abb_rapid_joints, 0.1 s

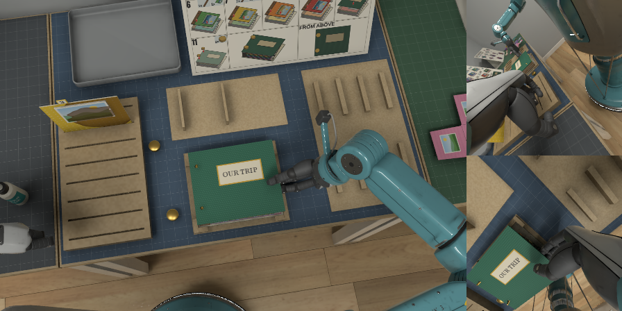R joints 45 79 -40 119 101 -74 122, 414 -263 54, -1 90 -44, 0 -44 -90, 15, tips 15 33 124, 21 62 125, 4 62 125. L joints 110 82 -100 135 113 -59 -44, 345 227 94, 0 0 -100, -1 100 0, 23, tips 16 -20 106, 17 -73 107, 6 -44 74. Torso joints 206. Base. Camera 199 -143 979, 29 -4 -95, -14 -99 0
T_ROB_R: MoveAbsJ [45.0,78.8,-39.8,119.2,101.0,-73.5,121.9], vmax, fine, tool0;
T_ROB_R: g_MoveTo 14.5;
T_ROB_R: Set_thumb [15.2,32.6,123.9];
T_ROB_R: Set_index [21.1,62.1,125.5];
T_ROB_R: Set_middle [4.0,62.0,125.4];
T_ROB_L: MoveAbsJ [109.5,82.2,-99.7,135.1,113.2,-58.5,-44.2], vmax, fine, tool0;
T_ROB_L: g_MoveTo 23.1;
T_ROB_L: Set_thumb [16.2,-20.3,106.4];
T_ROB_L: Set_index [16.5,-73.0,107.3];
T_ROB_L: Set_middle [6.5,-43.8,73.9];
Set_torso [205.6];
Set_base [0.0,0.0,0.0];

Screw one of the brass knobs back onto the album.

T_ROB_R: MoveAbsJ [47.3,76.9,-40.4,120.5,96.6,-77.8,125.7], vmax, fine, tool0;
T_ROB_R: Set_thumb [15.2,32.4,124.0];
T_ROB_R: Set_index [21.1,62.6,125.4];
T_ROB_R: Set_middle [4.0,62.4,125.3];
T_ROB_L: g_MoveTo 23.2;
T_ROB_L: Set_thumb [16.3,-19.9,106.8];
T_ROB_L: Set_index [16.4,-72.9,107.2];
T_ROB_L: Set_middle [6.5,-43.9,73.4];
